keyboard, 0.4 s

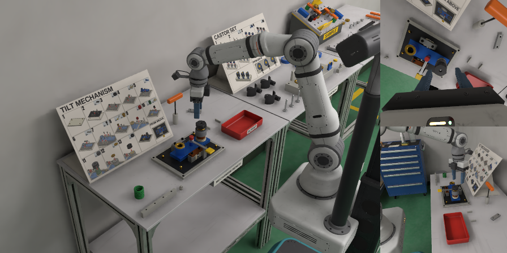R 30 913 1429, 0 100 0, 15 0 99, 58. Camera 1081, 0 57 82, 100 0 0

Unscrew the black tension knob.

> f2
